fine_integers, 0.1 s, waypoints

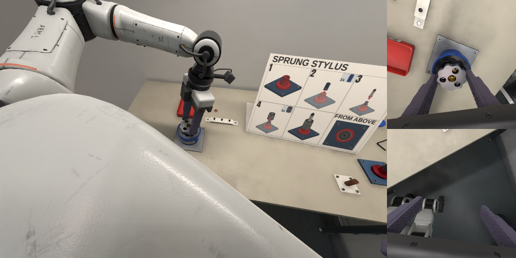R 319 -299 179, 0 0 -100, -7 -100 0, 128. L 354 263 91, -18 10 -98, -48 -88 0, 64. Base. Head 40 54. Camera 126 47 489, 45 38 -81, 65 -76 0
31904,-29944,17870,-31385,1157,6,12800,35403,26298,9073,-29787,7647,3070,6369,0,0,0,7012,9387

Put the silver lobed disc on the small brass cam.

31887,-29954,17842,-31399,1130,-18,12800,35550,26290,9166,-29854,7430,3048,5400,-25,4,-2,6853,9367
